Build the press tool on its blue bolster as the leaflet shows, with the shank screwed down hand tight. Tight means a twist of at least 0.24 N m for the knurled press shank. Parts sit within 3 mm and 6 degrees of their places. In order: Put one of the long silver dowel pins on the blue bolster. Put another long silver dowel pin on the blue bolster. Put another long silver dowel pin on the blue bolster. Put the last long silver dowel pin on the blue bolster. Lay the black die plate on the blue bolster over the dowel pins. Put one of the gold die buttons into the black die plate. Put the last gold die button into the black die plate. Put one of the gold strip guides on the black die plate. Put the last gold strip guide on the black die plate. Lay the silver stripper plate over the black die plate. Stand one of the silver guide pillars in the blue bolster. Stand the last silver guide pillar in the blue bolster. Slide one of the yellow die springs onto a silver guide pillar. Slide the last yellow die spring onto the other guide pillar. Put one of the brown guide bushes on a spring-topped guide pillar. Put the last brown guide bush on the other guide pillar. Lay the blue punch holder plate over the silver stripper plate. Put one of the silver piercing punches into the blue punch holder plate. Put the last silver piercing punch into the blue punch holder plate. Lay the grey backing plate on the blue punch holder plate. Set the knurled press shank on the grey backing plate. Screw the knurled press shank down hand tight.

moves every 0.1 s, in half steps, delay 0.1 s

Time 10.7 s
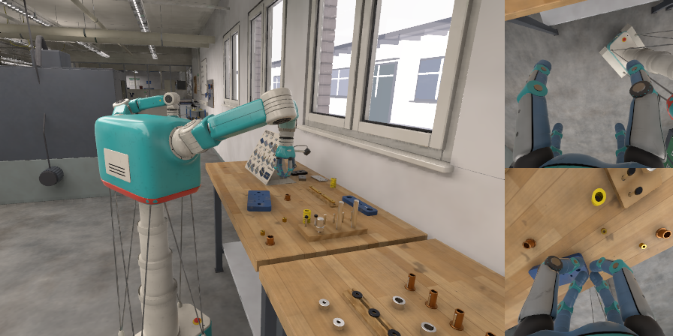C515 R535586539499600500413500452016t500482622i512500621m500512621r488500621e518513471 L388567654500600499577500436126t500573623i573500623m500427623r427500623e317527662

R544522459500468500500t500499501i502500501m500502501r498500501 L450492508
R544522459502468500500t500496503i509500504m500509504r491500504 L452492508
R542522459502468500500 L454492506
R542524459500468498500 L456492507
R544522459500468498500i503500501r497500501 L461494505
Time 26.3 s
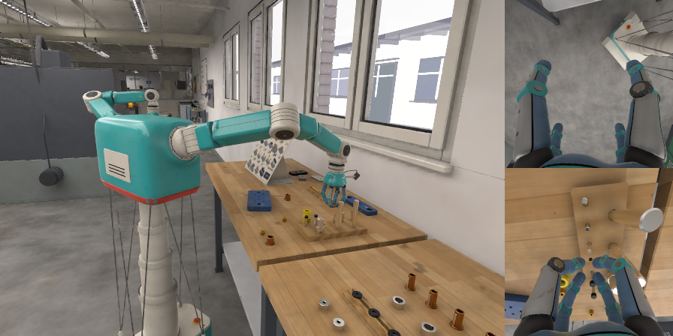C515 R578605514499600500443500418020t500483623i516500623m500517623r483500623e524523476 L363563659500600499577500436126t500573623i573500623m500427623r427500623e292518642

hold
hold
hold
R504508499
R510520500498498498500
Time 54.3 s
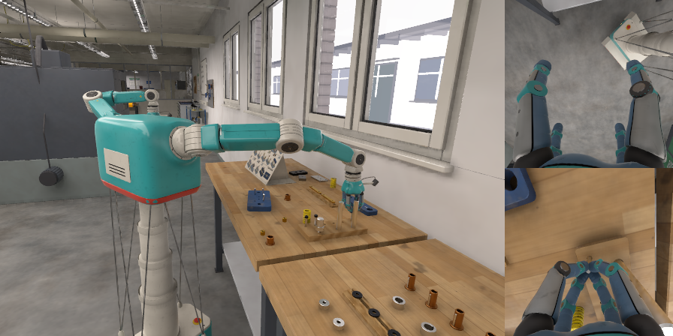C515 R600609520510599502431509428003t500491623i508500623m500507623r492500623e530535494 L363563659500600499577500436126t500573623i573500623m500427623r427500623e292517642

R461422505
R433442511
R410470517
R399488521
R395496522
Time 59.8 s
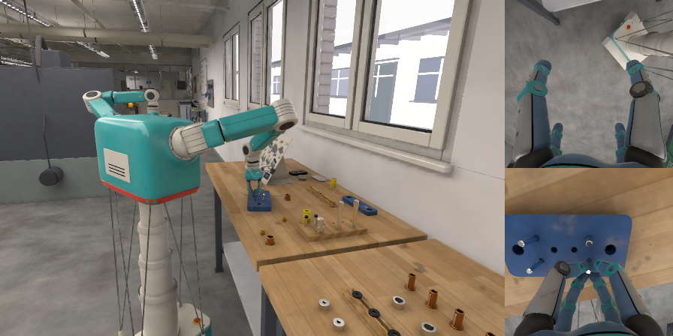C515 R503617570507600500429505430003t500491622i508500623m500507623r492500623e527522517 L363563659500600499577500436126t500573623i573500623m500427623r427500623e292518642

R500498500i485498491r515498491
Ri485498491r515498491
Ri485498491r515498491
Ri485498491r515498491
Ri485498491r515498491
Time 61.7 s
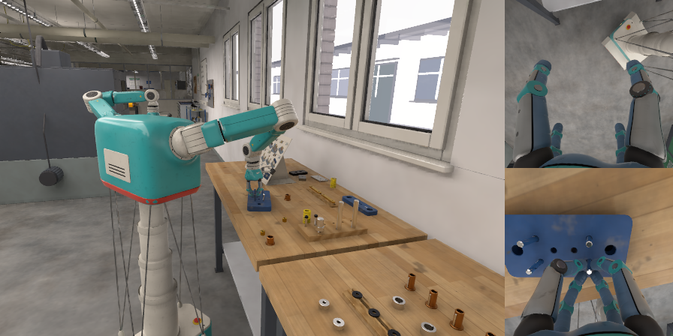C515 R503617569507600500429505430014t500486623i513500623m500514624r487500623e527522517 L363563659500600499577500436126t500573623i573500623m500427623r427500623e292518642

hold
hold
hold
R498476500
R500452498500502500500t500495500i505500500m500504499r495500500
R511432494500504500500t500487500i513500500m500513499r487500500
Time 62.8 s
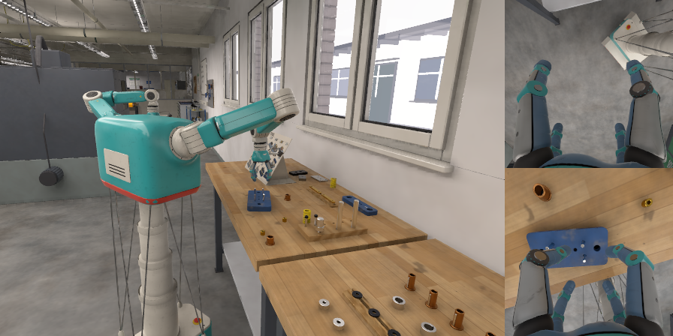C515 R513589564505600500422504438093t500446623i553500624m500553624r447500624e524511499 L363563659500600499577500436126t500573623i573500623m500427623r427500623e292518642

R533440483500508500500
R529450487500506500500
R520462489500506500500
R514472492
R507484495500502500500
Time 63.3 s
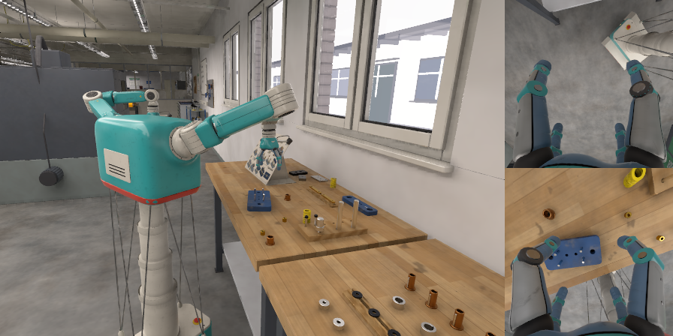C515 R519579562505600500419504442105t500441623i559500623m500559623r441500623e522508491 L363563659500600499577500436126t500573623i573500623m500427623r427500623e292518642

hold
hold
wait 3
R500500500
hold
hold
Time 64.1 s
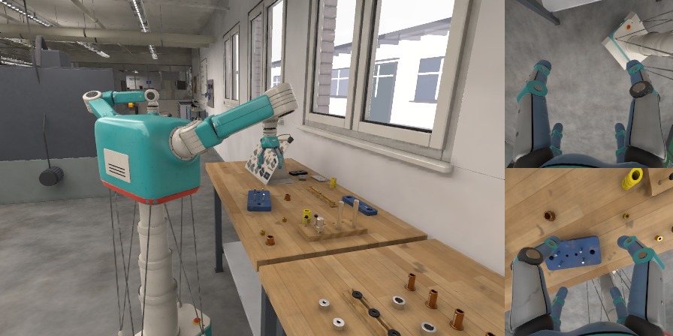C515 R520579562505600500419504442105t500441623i559500623m500559623r441500623e522508491 L363563659500600499577500436126t500573623i573500623m500427623r427500623e292518642

hold
B501500502
B503500508
B507500519
B511501530
R498498502 B514501539
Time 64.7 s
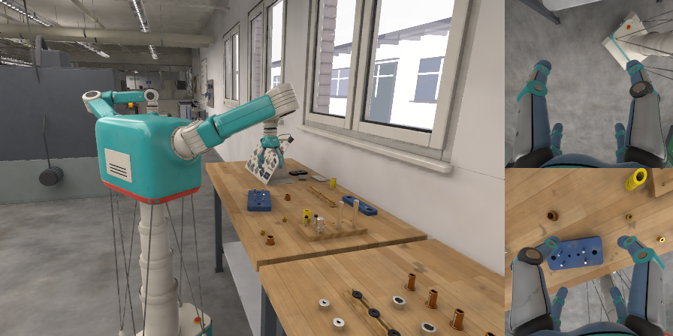C515 R521579567505600500421504439105t500441623i559500623m500559623r441500623e526508499 L361563659500600499579500438126t500573623i573500623m500427623r427500623e290518640

R499498504 L498498502 B517502546
B521503553
R500498502 B524505558
B526506559
B528507560
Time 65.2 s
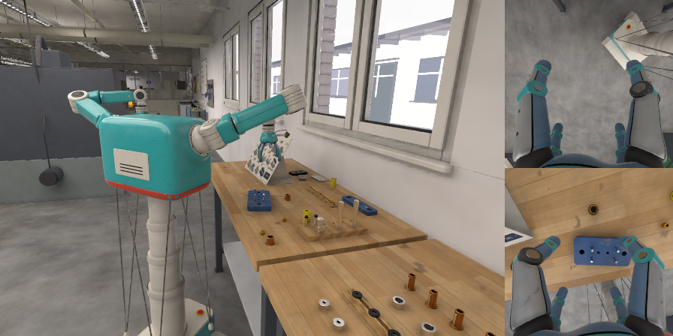C515 R519579603505600501436504424105t500441623i559500623m500559623r441500623e540508541 L342563657500600499590500457126t500573623i573500623m500427623r427500623e277518621

B529509558
B530511559
B531513561
B532514561
B531515560
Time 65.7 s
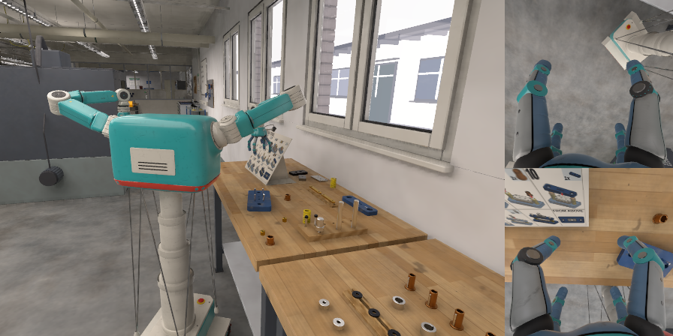C515 R505579650504600503461504408105t500441623i559500623m500559623r441500623e544508597 L321563651500600499599500485126t500573623i573500623m500427623r427500623e269518598

B530517558
B528519554
B526521550
L498498500 B524522545
B521524539
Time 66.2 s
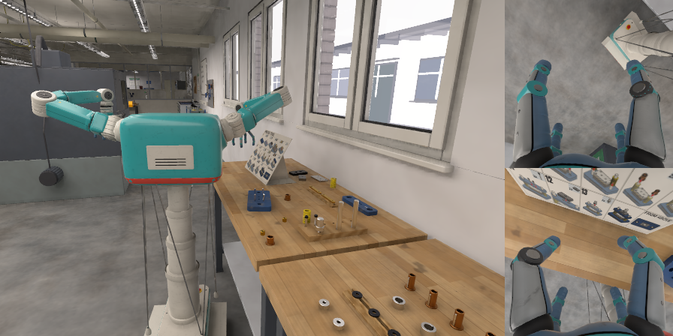C515 R481579691504600504488504401105t500441623i559500623m500559623r441500623e533508650 L303563641500600500599500513126t500573623i573500623m500427623r427500623e268518576

B518526531
L500498498 B515528523
R500498498 B511529515
B507530505
B503531495
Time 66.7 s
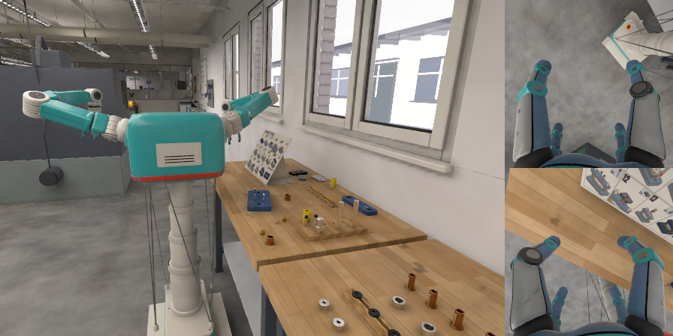C515 R461579713503600504505504400105t500441623i559500623m500559623r441500623e521508677 L294563633501600499596500530126t500573623i573500623m500427623r427500623e270518565

R503496494 L503496496 B500532489
L503496496
hold
hold
hold
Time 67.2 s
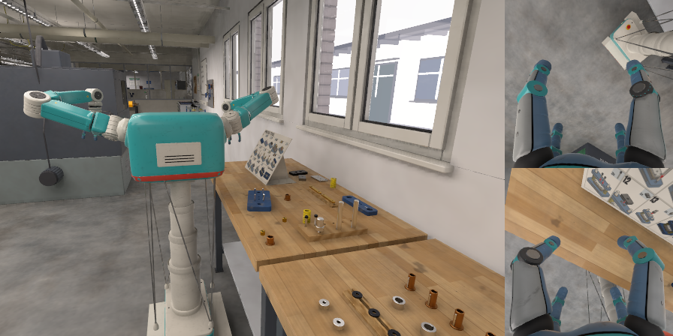C515 R463579711503600504502504400105t500441623i559500623m500559623r441500623e523508673 L295563636501600500596500527126t500573623i573500623m500427623r427500623e269518569

L500498498
hold
hold
R501496496
hold
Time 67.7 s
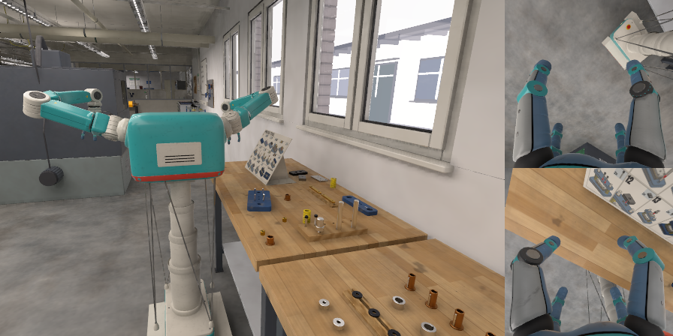C515 R462579711503600504503504400105t500441623i559500623m500559623r441500623e523508674 L294563635501600500596500528126t500573623i573500623m500427623r427500623e269518567

R500496500 B500500500
R502476500500496500500
R505450497500490500500
R519426495500486500500
R533412496500484500500
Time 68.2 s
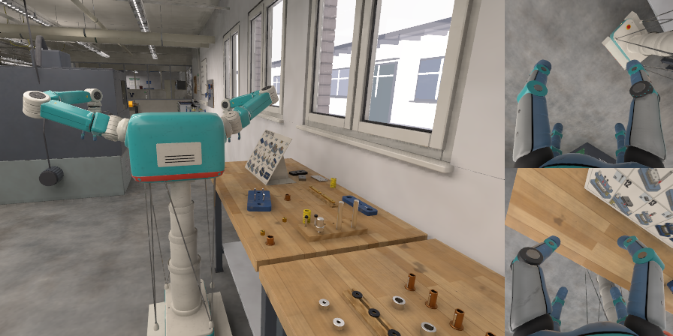C515 R463572711503600505508504400105t500441623i559500623m500559623r441500623e525506671 L294563635501600499596500528126t500573623i573500623m500427623r427500623e269518567

R558420496498482500500
R580436494498480500500
R597460490498480500500
R605478490498480500500
R609488493498480500500
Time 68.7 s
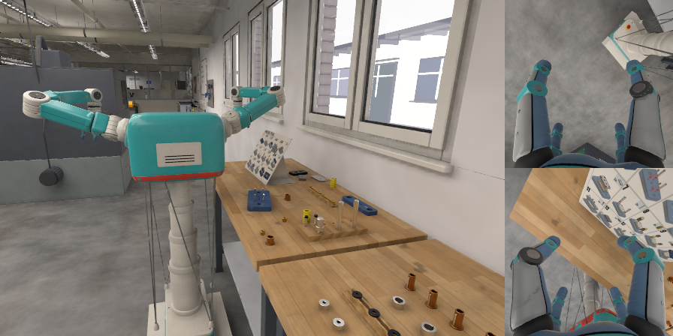C515 R486555710502600504527503404105t500441623i559500623m500560623r441500623e537511657 L294563635501600500596500528126t500573623i573500623m500427623r427500623e269518567

R609490493498480500500
R609492491500480500500
R607492490500480498500
R609492491498478498500
R609492493498478500500
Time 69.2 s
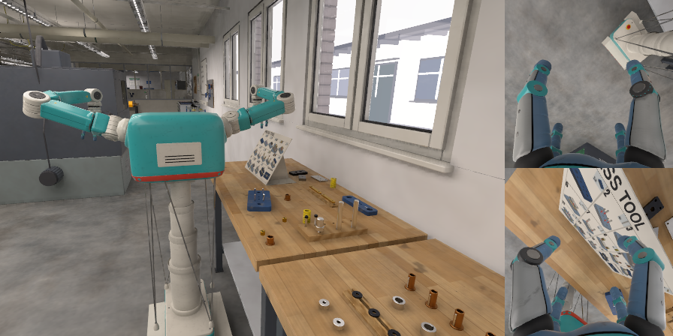C515 R513553708502600504543503410105t500441623i559500623m500560623r441500623e546518643 L294563635501600500596500528126t500573623i573500623m500427623r427500623e269518567

R609492493500480500500
R609492493500480500500e513524474
R609492491498480500500
R609492493498478500500
R609500491498480498500
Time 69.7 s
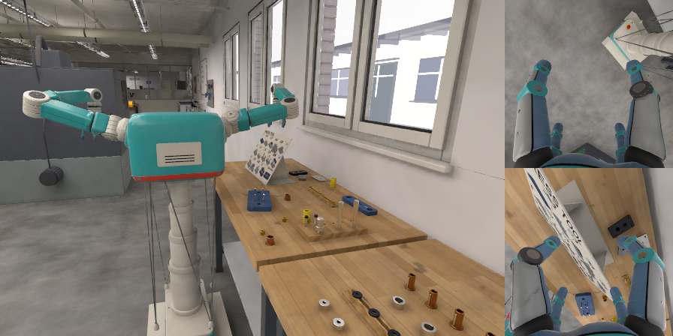C515 R543551706500600503560502420105t500441623i559500623m500560623r441500623e549523637 L294563635501600500596500528126t500573623i573500623m500427623r427500623e269517567

R605508492500480498500
R599530493500478500500
R587554493500478500500
R562578496500480498500
R537594496498480498500
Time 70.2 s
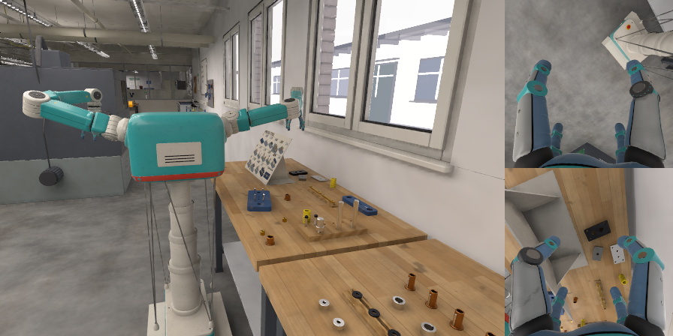C515 R571563705500600502575501434105t500441623i559500623m500560623r441500623e549524635 L295563635501600500596500528126t500573623i573500623m500427623r427500623e269517567

R517602497498480500500e503514494
R506606499500480500500
R502606500502480500500
R502604500500480500500e493486519
R504600501500480500500e490484535
